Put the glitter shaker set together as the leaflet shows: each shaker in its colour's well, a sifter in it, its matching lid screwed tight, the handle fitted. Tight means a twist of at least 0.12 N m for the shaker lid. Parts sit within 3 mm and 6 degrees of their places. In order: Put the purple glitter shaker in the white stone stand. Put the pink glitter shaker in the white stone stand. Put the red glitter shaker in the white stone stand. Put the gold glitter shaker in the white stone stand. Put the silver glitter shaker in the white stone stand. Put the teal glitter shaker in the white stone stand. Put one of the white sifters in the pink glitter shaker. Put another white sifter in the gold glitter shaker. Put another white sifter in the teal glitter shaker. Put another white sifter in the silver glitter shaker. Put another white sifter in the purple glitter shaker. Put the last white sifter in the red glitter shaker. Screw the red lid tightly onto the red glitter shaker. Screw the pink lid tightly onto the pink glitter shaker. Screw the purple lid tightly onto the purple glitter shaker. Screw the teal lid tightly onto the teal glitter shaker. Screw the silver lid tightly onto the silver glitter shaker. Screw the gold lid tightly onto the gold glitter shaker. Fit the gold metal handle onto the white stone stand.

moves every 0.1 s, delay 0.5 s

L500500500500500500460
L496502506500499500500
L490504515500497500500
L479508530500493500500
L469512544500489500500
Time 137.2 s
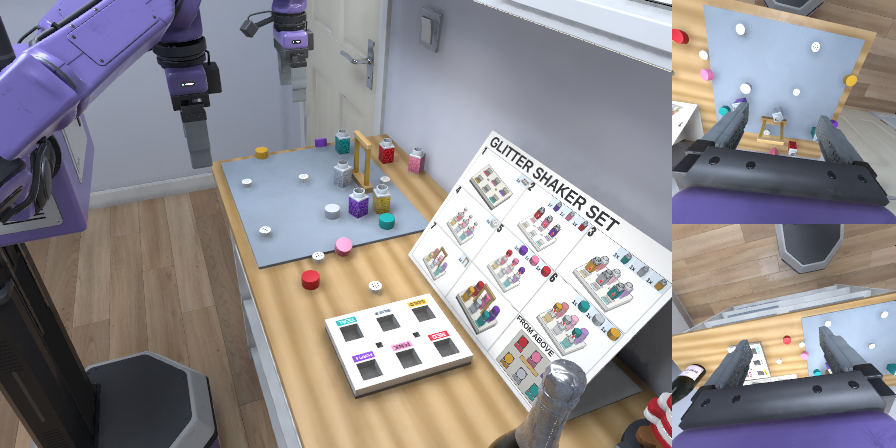C536 R452587413500600500467500594094e420555338 L481598502500600500467500594094e399538519

L460517555500485500500
L455521562500482500500
L454523564500481500500e461486534
L454524566500480500500
L454525566500480501500
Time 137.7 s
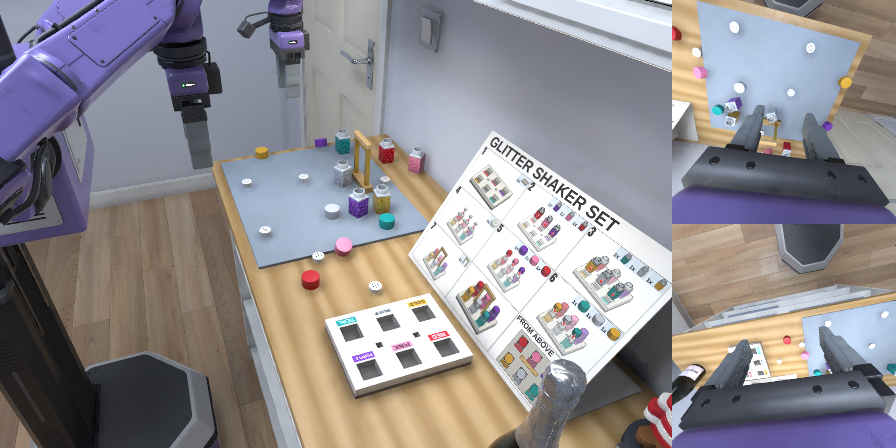C536 R452587413500600500467500594094e420555338 L477601510500600500461500592054e394534524

L453526567500479501500
L453527566500479501500
L453527565500478500500e469500524
L453525563500479500500e470502523
L453523562500480501500e471503522
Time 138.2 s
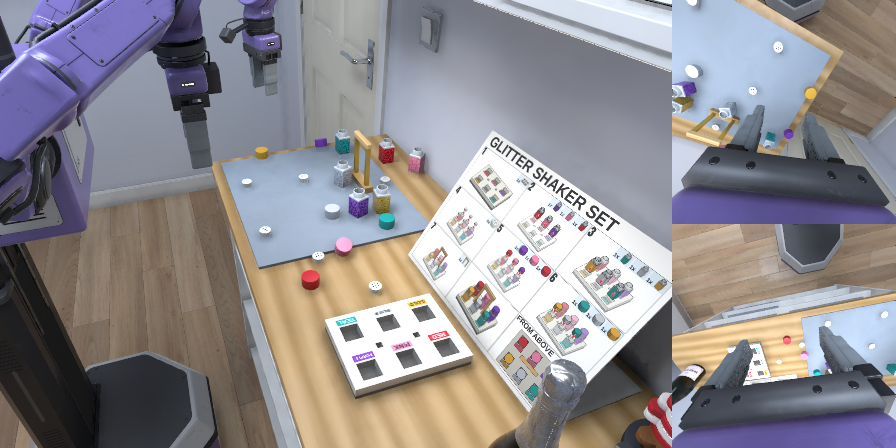C536 R452587413500600500467500594094e420555338 L459609535501600500439500579054e379529537

L455520560500482501500e474504520
L458517558501484501500e477505518
L465514549501487500500
L474510538501491500500
L483506524
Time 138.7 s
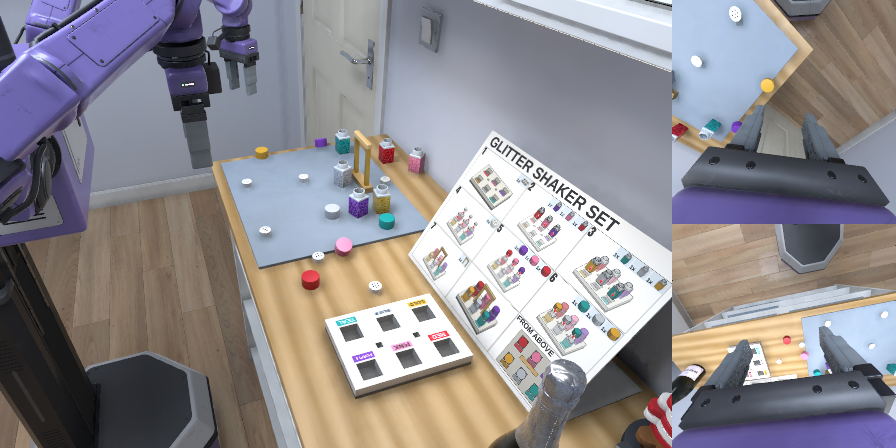C536 R452587413500600500467500594094e420555338 L441620561501600499419501559054e366528546

L492502513501497501500
hold
hold
L500500500500500500500
hold
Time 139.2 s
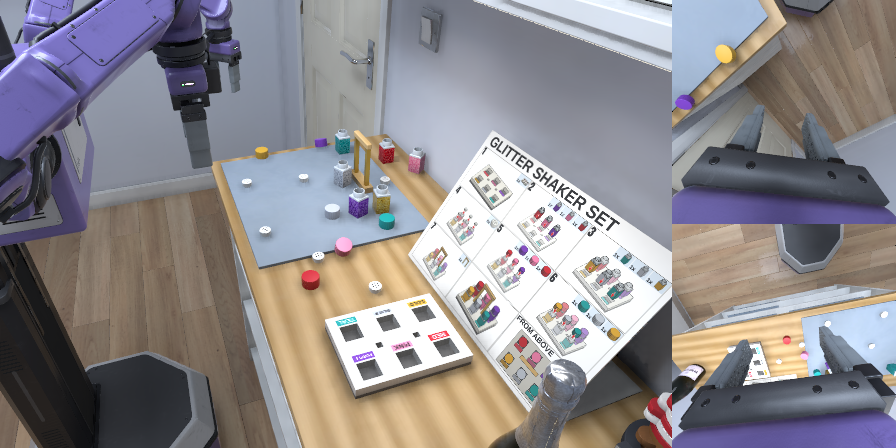C536 R452587413500600500467500594094e420555338 L428625580501600499410501544054e359530553

hold
hold
B500500495
B500500488
B500500478
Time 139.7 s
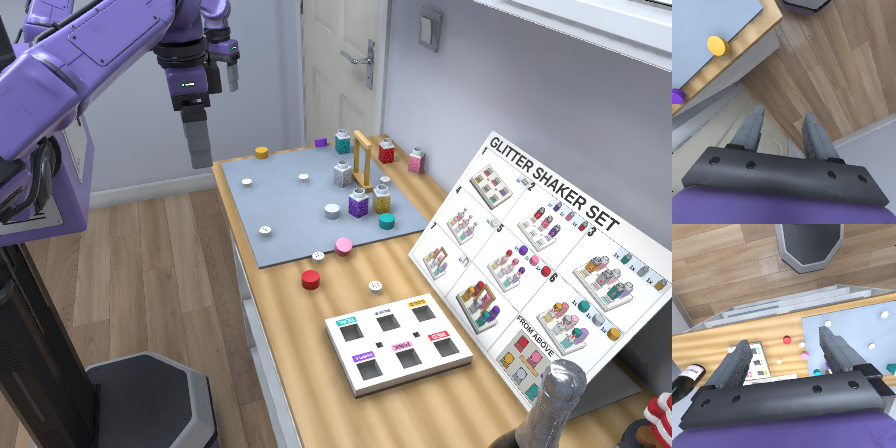C536 R452587413500600500467500594094e420555338 L427626581500600500410500543054e359531553

R500500499 B500500470
B500500461
L501500499 B500500454
R499500499 B500500447
B500500440
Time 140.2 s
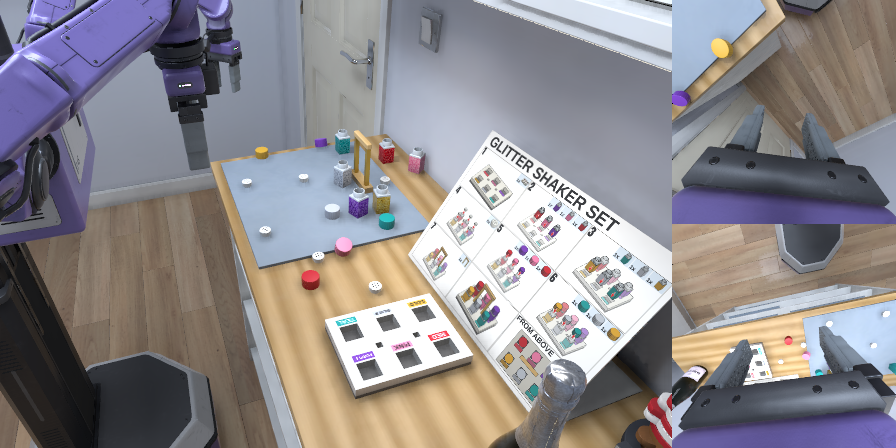C536 R451587410500600500470500595094e417555336 L431626579500600500411500546054e362531552

L501499499 B500500434
B500500428
R500500499 B500500424
B500500420
B500500417
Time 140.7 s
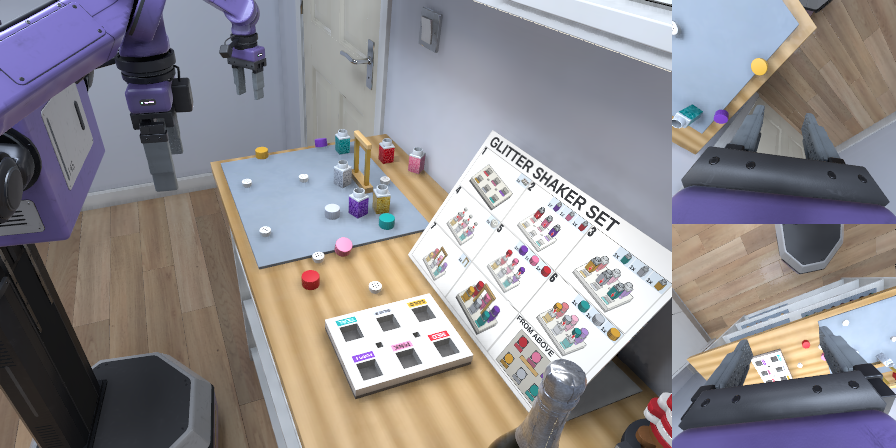C536 R443587394500600500486500599094e398555327 L452626563500600500420500560054e380531549

B500500414
B500500412
L500500499 B500500411
R499500500 B500500411
B500500413
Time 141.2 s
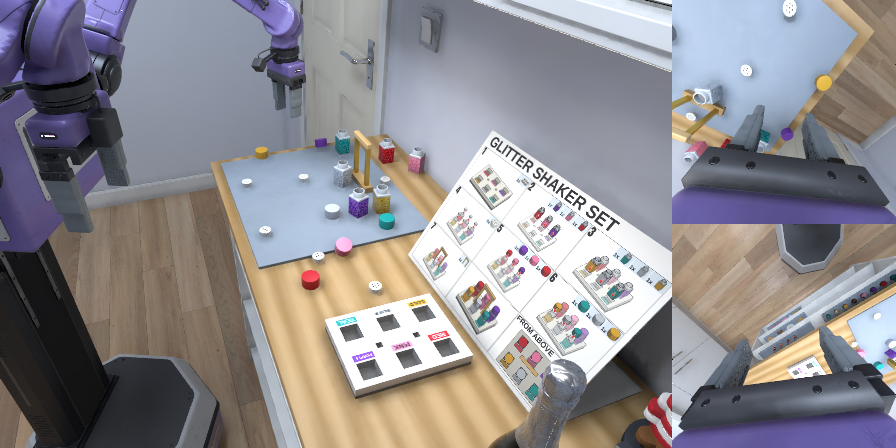C536 R425587371500600500513500599094e363555319 L480626531500600500439500579054e406531537

B500500415
B500500418
B500500421
L500500501 B500500426
B500500431
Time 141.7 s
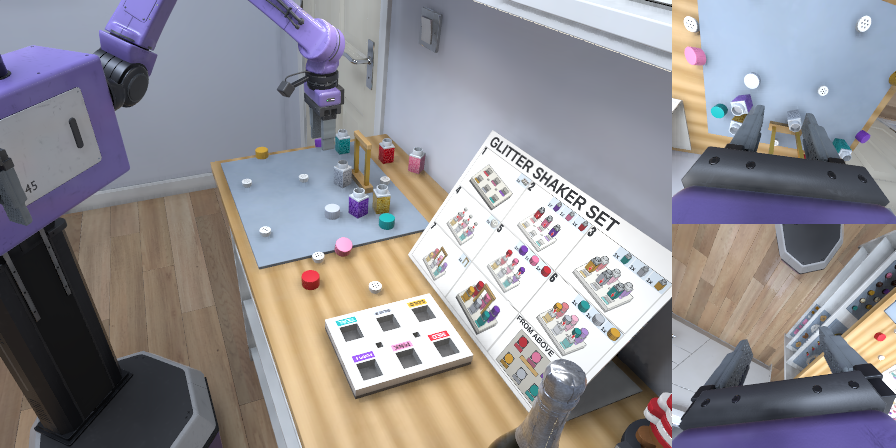C536 R398587352500600500543500590094e323555321 L500626487500600500467500594054e432531516

B500500437
L500500501 B500500443
B500500450
L500500501 B500500457
R501500500 B500500466
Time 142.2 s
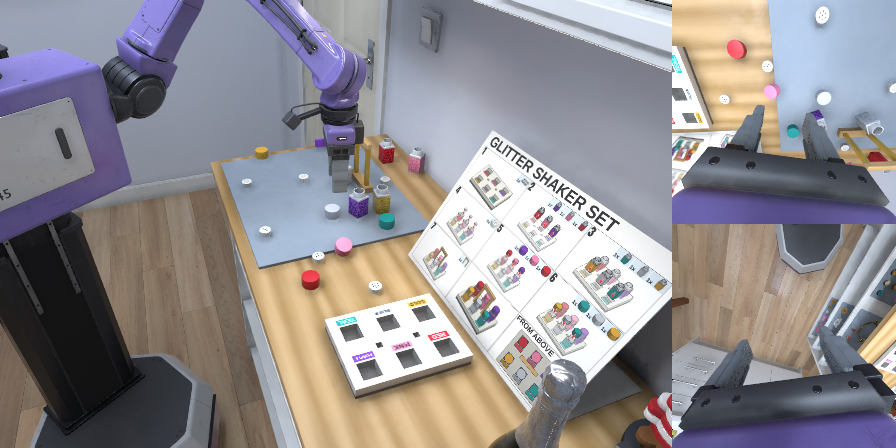C536 R371587343500600500566500575094e290555333 L506626445500600500494500600054e448531491

L500500502 B500500474
B500500483
R502499501 L501500502 B500500491
B504500498
B514500500
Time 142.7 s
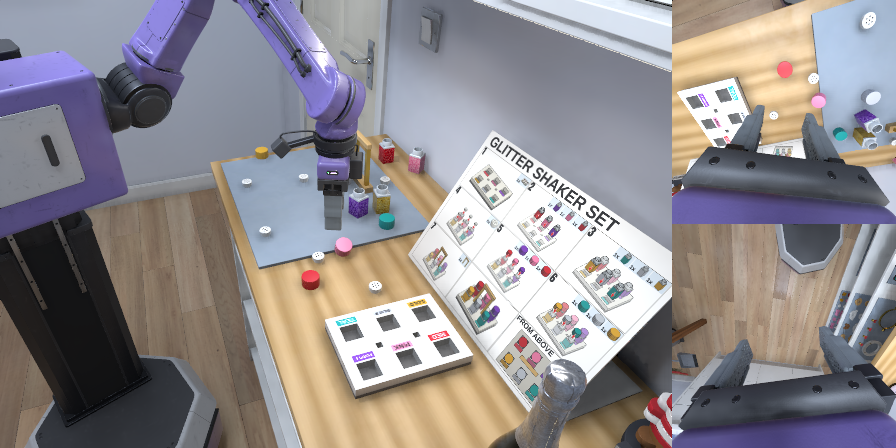C536 R353587341500600500578500563094e272555346 L503626419500600500511500599054e454531474

R501500499 B526500501
B539500500
B550500500
B559500500
B564500500
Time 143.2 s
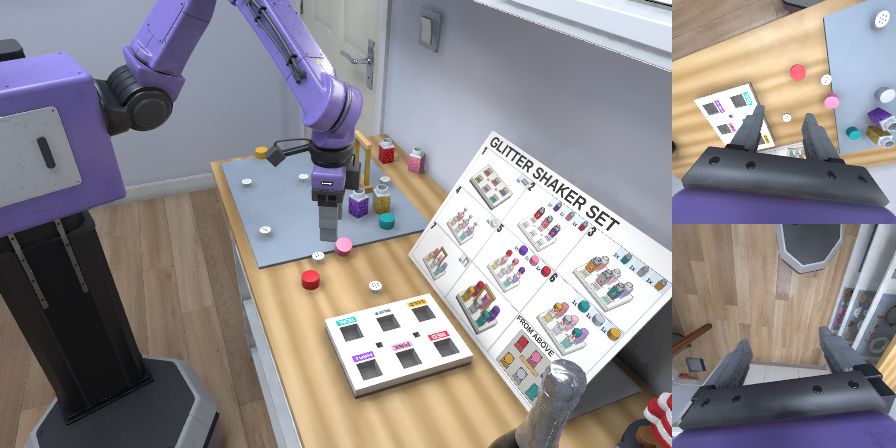C536 R350587340500600500580500560094e270555346 L503625414500600500514500599054e456531470

B567500500
B568500500
B567500500
B562500500
B555500500
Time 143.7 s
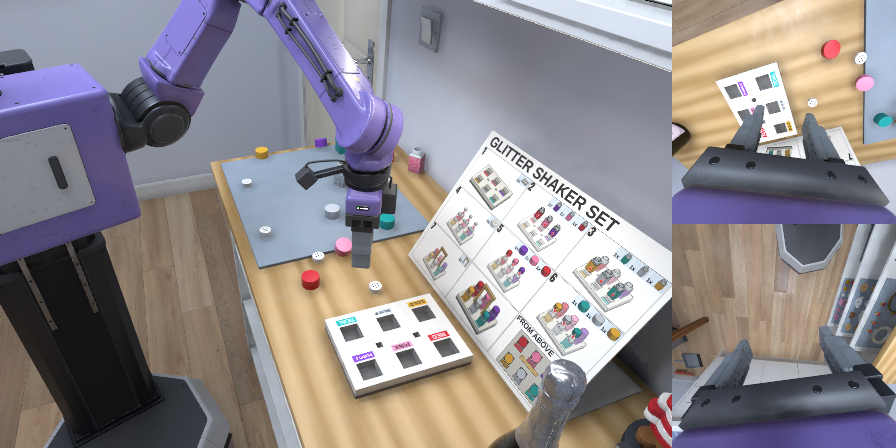C536 R366587319500600500580500560094e286555326 L519626392500600500514500599054e471531449

B545500500
B534500500
B521500500
B509500501
B502500506
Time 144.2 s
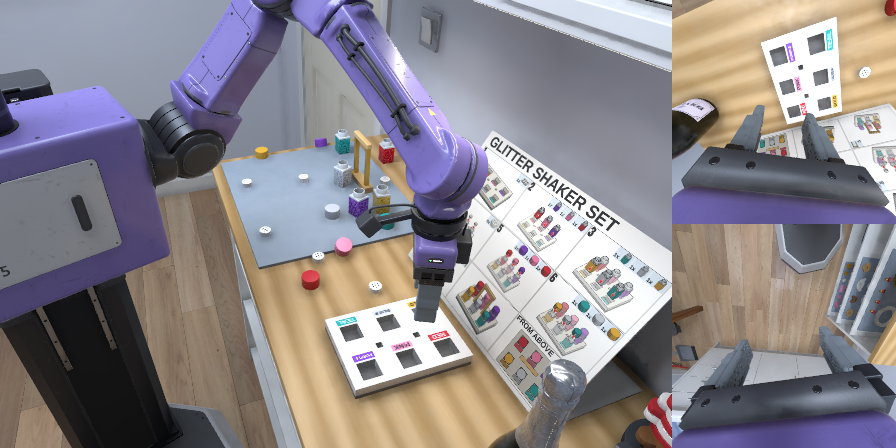C536 R386587292500600500580500560094e305555300 L539626366500600500514500599054e491531423

B499500516
B499500529
R502500500 L501501501 B500500541
B500500551
R502500500 L501500502 B500500559
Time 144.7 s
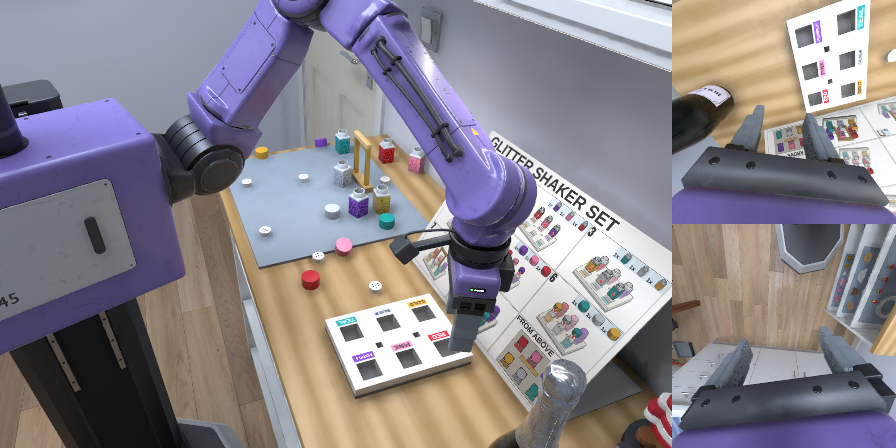C536 R393587284500600500580500560094e312555292 L545626359500600500514500599054e497531416

B500500567
B500500574
R501500501 L500500501 B500500579
B500500582
B500500584
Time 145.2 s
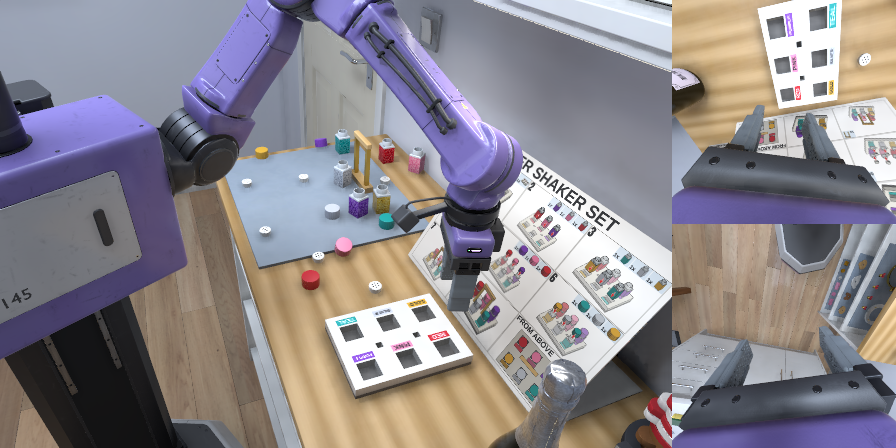C536 R408587286500600500570500571094e327555281 L548626382500600500499500600054e492530431

B500500584
L499500501 B500500582
B500500578
B500500573
B500500567
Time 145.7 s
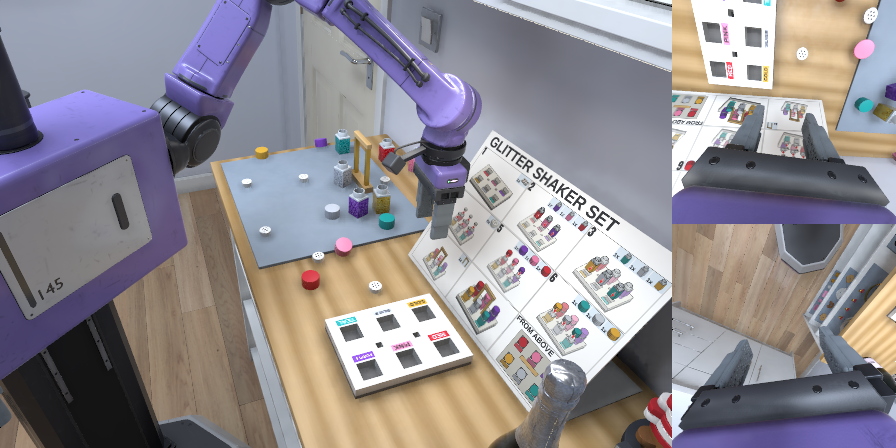C536 R437587294500600500547500588094e360555267 L544626425500600500471500596054e476530457

L500500499 B500500559
R499500499 B500500549
B500500538
L500499498 B500500527
L501499498 B500500515
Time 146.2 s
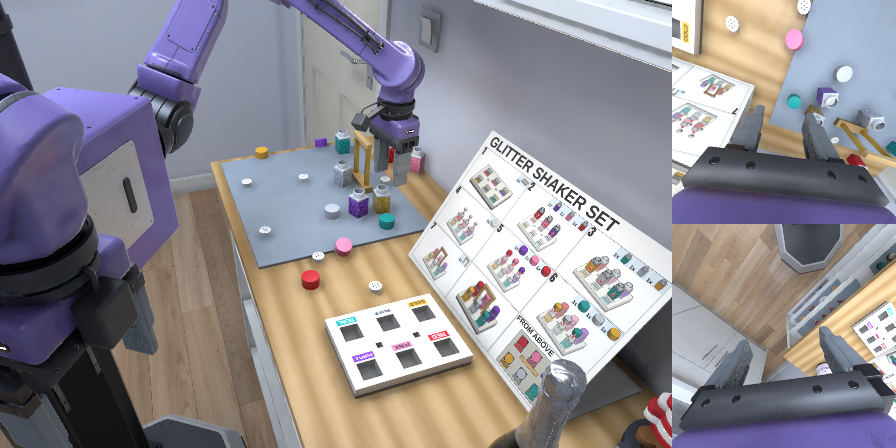C536 R461587309500600500522500598094e395555262 L529626465500600500446500584054e456530477

R499500498 L501499498
hold
hold
hold
hold
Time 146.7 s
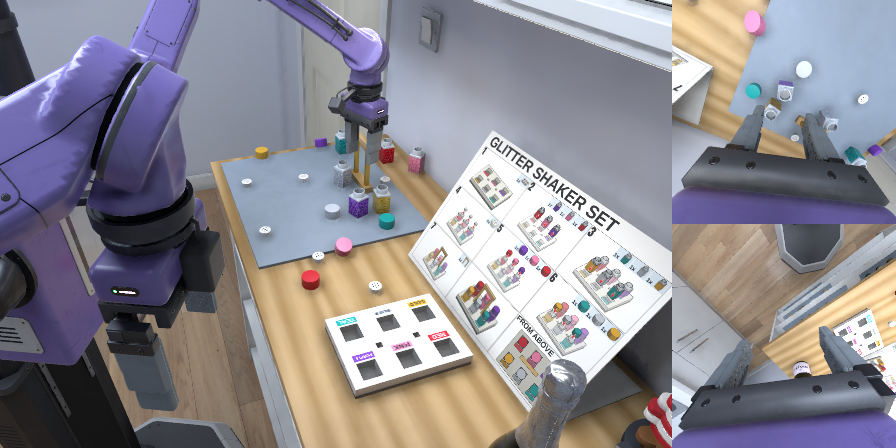C536 R471587318500600500510500600094e411555263 L518626481500600500436500577054e444530484

hold
L499510500
L498521500
L497536499
L497544498
L498542498
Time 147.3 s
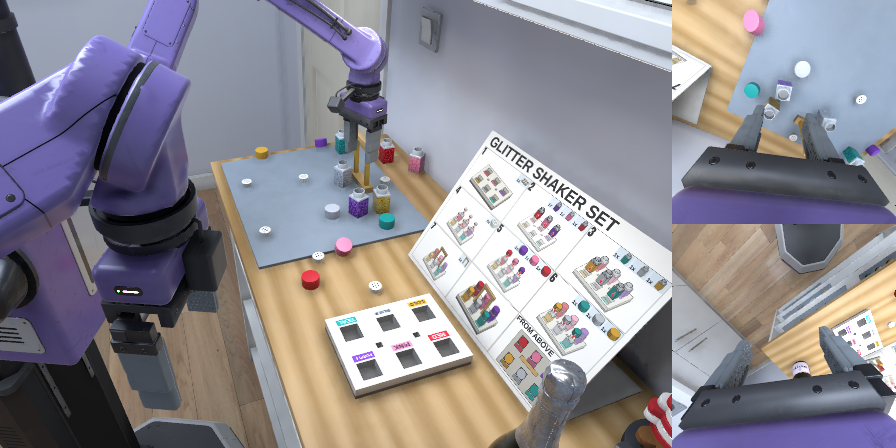C536 R470587318500600500510500600094e410555263 L519625481500600500436500577054e445530484

L499533499
L500520499
hold
hold
hold
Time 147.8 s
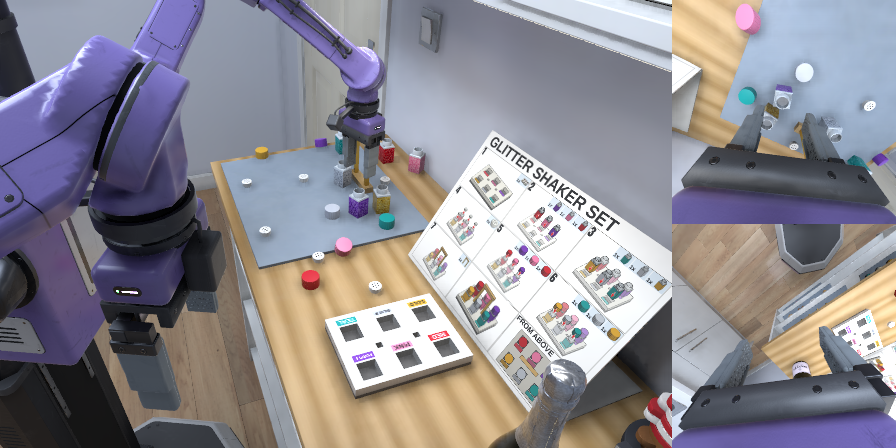C536 R470587318500600500510500600094e410555263 L518638480500600500436500577054e450533484

hold
L500513500e506507504
L501526500
L501534500
L501532500
L500522500
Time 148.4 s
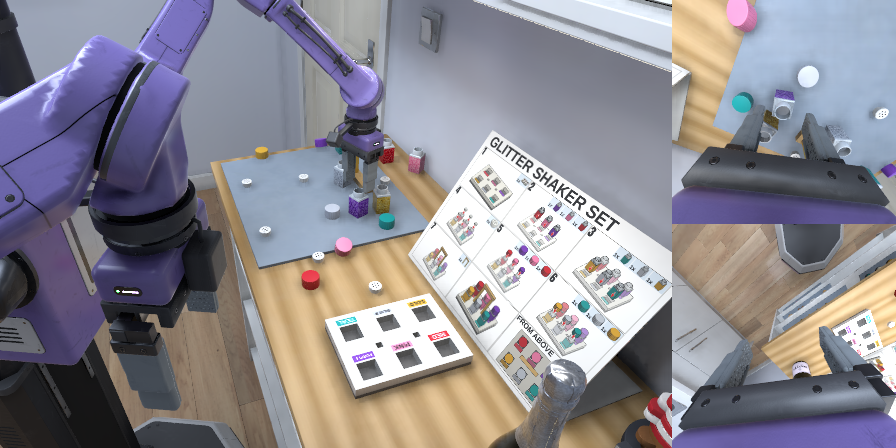C536 R470587318500600500510500600094e410555263 L518643480500600500436500577054e453535484

hold
hold
L500500500500500500460
L500500500500500500460
L501500500500500500460
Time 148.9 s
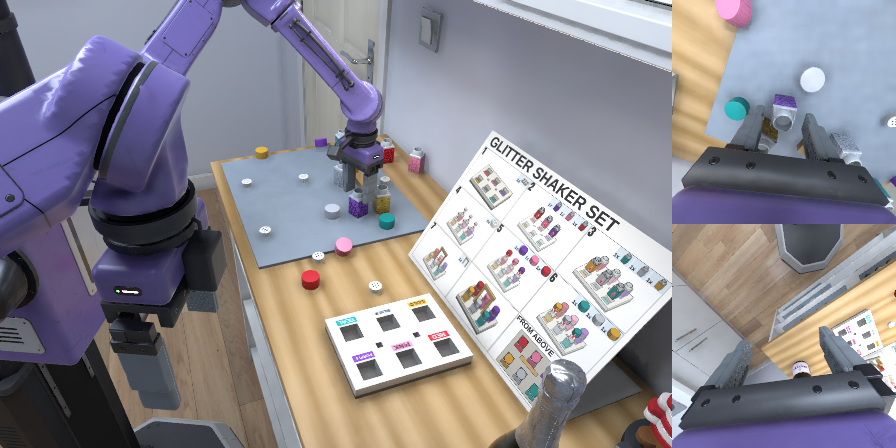C536 R471587318500600500510500600094e410555263 L518653480500600500436500577054e458540484

hold
hold
hold
L500493494
L500485486500501500500
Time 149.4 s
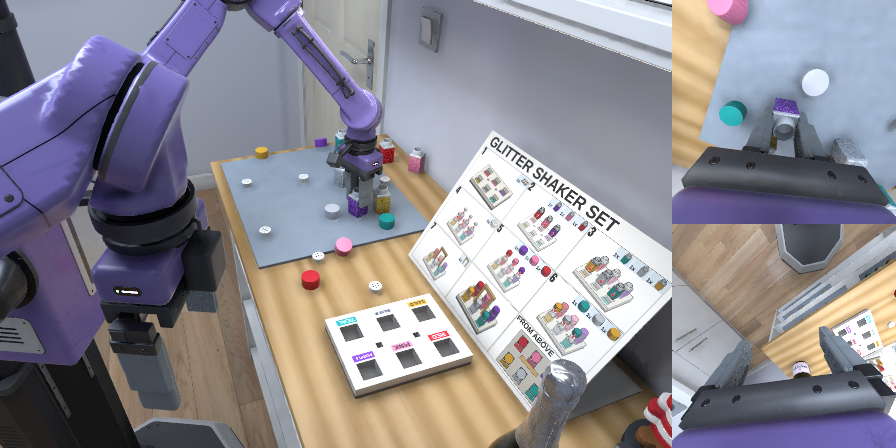C536 R470587318500600500510500600094e410555263 L518655480500600500436500577031e459540484

L501477468500502500500
L500473449500504500500e496483477
L500473431500506500500e498482469
L499474419500507500500e501483464
L498480415500508500500e504487460
L498485413499508500500e508491458
L499491413499509501500e511496457
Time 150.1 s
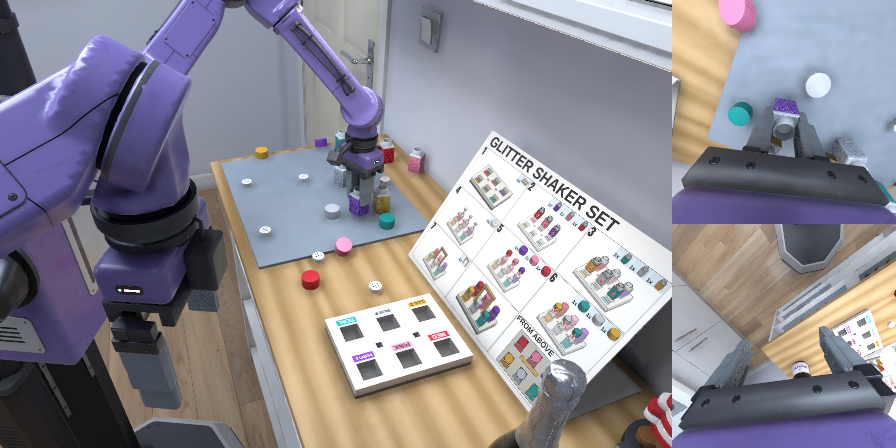C536 R470587318500600500510500600094e410555263 L518650474500600500437500578031e457537480

L500494413499509501500e514501456
L500496412499509500500e514504454
L500498410499509500500e514507452
L499499409499509500500e514510450
L499502409499509500500e514515449
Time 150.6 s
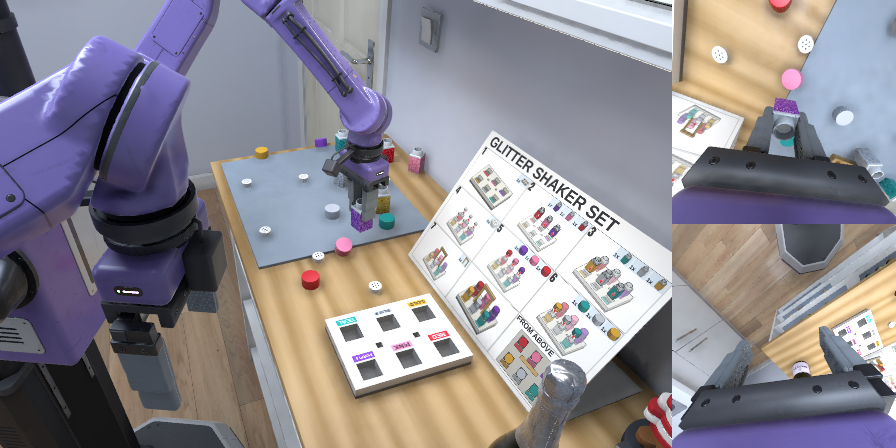C536 R470587318500600500510500600094e410555263 L518641443500600501445500584031e459531464

L498507409499509500500e514520448
L497512410499509500500
L498516415499508500500
L499518423499507500500
L500518440e512531466
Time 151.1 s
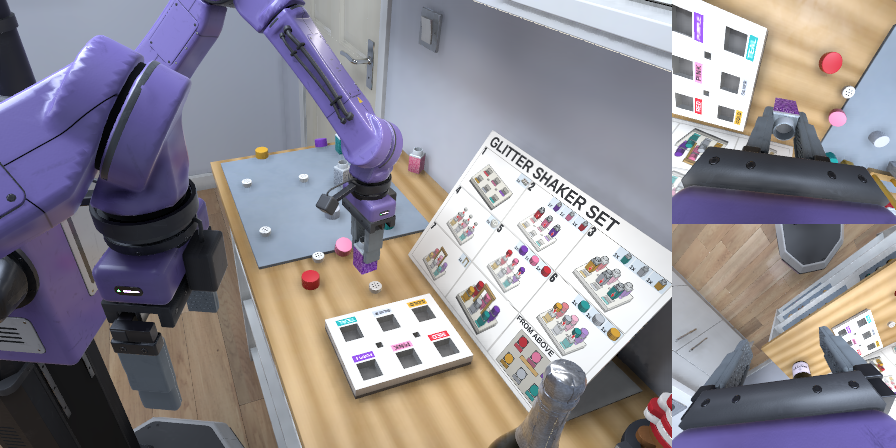C536 R470587318500600500510500600094e410555263 L518640408500600501456499590031e464534445

L500515458499503499500e512526481
L501510477
hold
L501502497
L500501499499500500500
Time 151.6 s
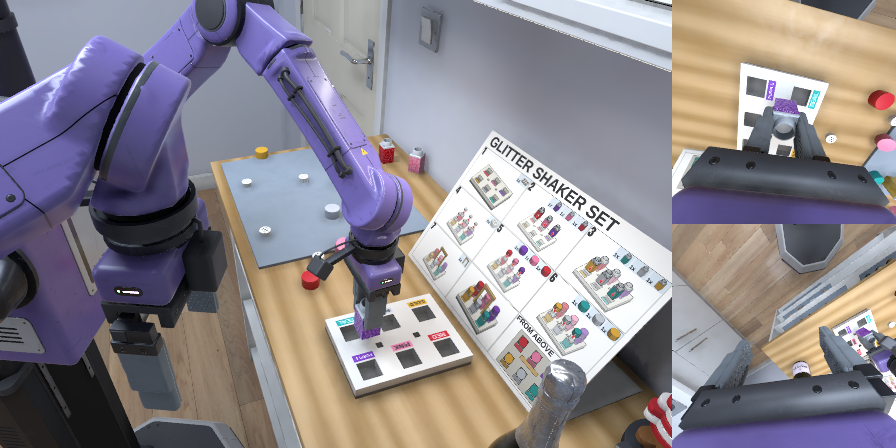C536 R470587318500600500510500600094e410555263 L517645375499600501466499594031e469545424

hold
hold
Le505503506
Le514509517
Le522517528
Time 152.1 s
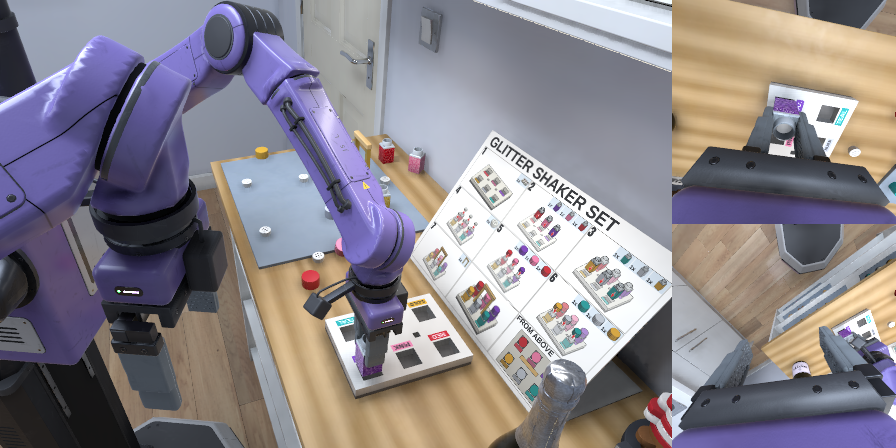C536 R470587318500600500510500600094e410555263 L517649367500600500468500595031e471550422

Le527525534
L501500500500500500500e527531535
Le526536534
L501499500e524541530
Le521545529
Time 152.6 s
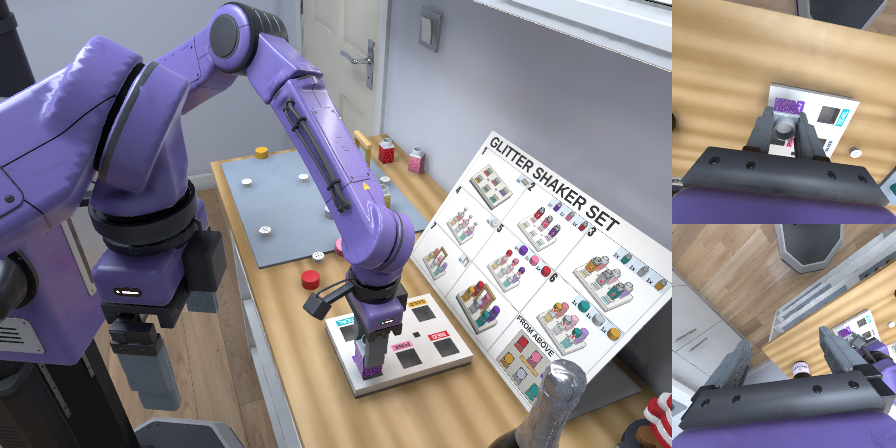C536 R470587318500600500510500600094e410555263 L517649366499600500468500595031e475552426

Le518549525
Le513544520
L501500501
L501500501
hold
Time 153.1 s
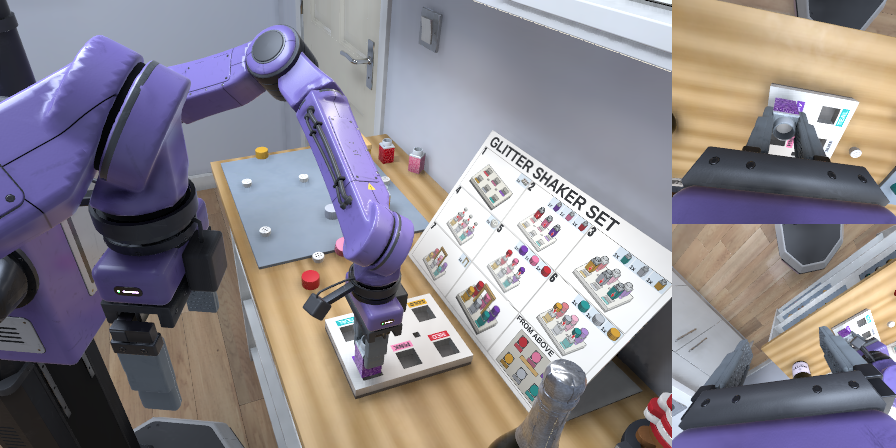C536 R470587318500600500510500600094e410555263 L517649366499600500468500595031e485566439

hold
hold
hold
L501501501
L503503501
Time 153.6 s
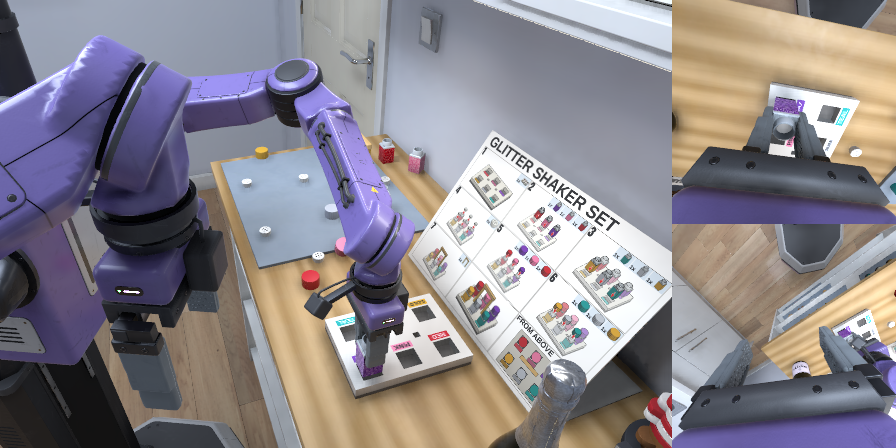C536 R470587318500600500510500600094e410555263 L517649367500600500468500595031e488577444

L503504501
L502505501e501506501
L501505500
L501506500
L501506500
L500507500
hold
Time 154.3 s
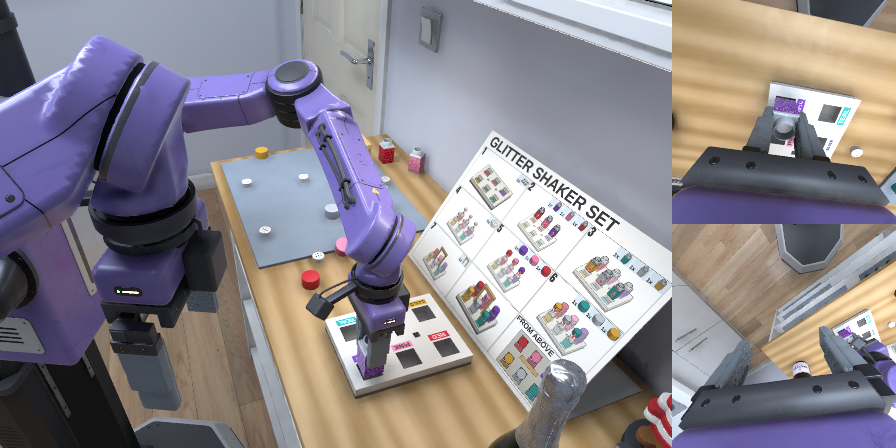C536 R470587318500600500510500600094e410555263 L518649367499600500468500595031e488578444

L501507500
hold
hold
L502499500
L501492501
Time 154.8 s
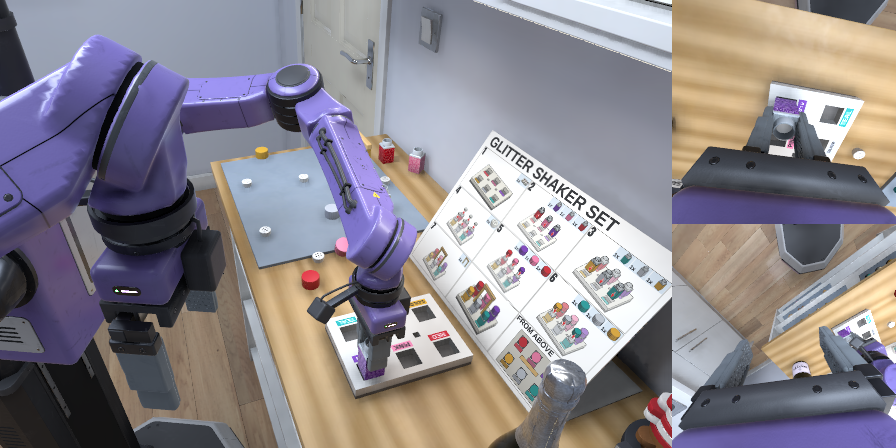C536 R470587318500600500510500600094e410555263 L518651367500600500468500595031e489579444

L501491501
hold
hold
L499498500
hold
hold
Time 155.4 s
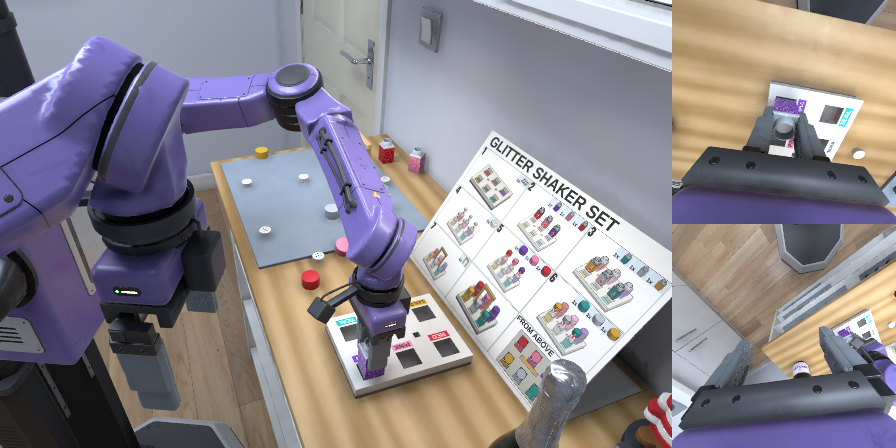C536 R471587318500600500510500600094e410555263 L518650367499600500468500595031e488578444

L500501500
L499502500
L499503500
L500504499
L501505499
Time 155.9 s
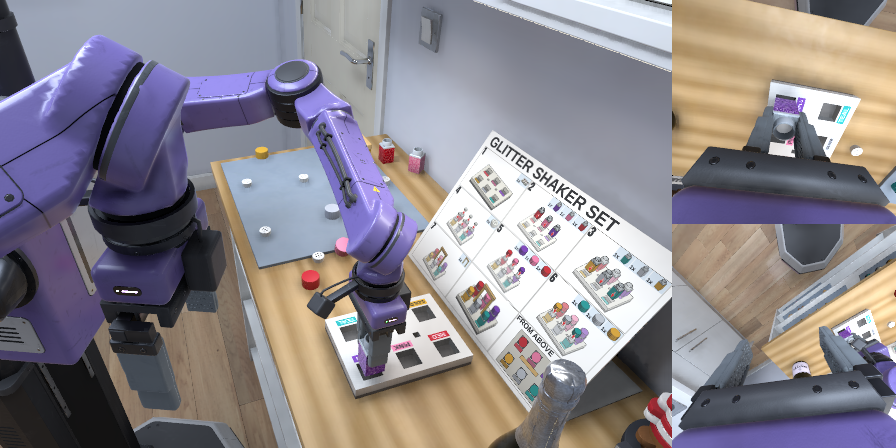C536 R470587318500600500510500600094e410555263 L518649367499600500468500595031e488577444

L501506500e501507500
L501507500
L500507500
hold
hold
